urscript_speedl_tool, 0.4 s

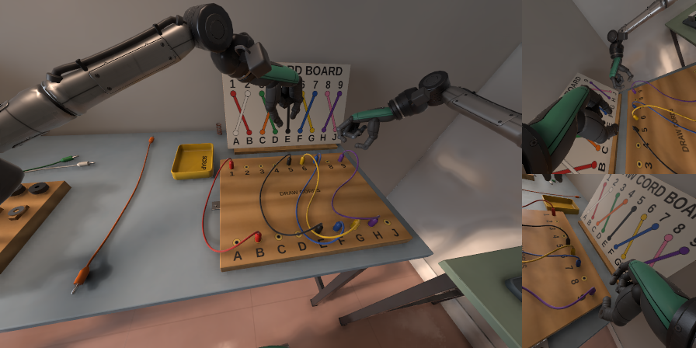R 293 295 456, -19 96 -19, -75 -2 66, 14, tips 17 27 107, 17 67 108, 6 43 73, -10 40 63, -22 40 57. L 69 179 383, 25 95 16, -82 30 -49, 12, tips 16 -28 124, 15 -65 125, 6 -43 74, -10 -40 66, -21 -39 60. Base. Camera 1164, 4 69 73, 100 -6 0

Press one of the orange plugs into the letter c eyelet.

speedl(in_tool([0.070, -0.048, -0.169, 0.00, 0.00, 0.00]), a=5) # right
rq_move(218) # right
set_thumb([0.000, 0.000, 0.000]) # right
set_index([0.000, 0.000, 0.000]) # right
set_middle([0.000, 0.000, 0.000]) # right
set_ring([0.001, 0.000, 0.006]) # right
set_little([0.002, -0.001, 0.003]) # right
speedl(in_tool([0.000, 0.000, 0.000, 0.00, 0.00, 0.00]), a=5) # left
rq_move(225) # left
set_thumb([0.000, 0.000, 0.000]) # left
set_index([0.000, 0.000, 0.000]) # left
set_middle([0.000, 0.000, 0.000]) # left
set_ring([0.000, 0.000, 0.000]) # left
set_little([0.000, 0.000, 0.000]) # left
set_base([0.000, 0.000, 0.000])
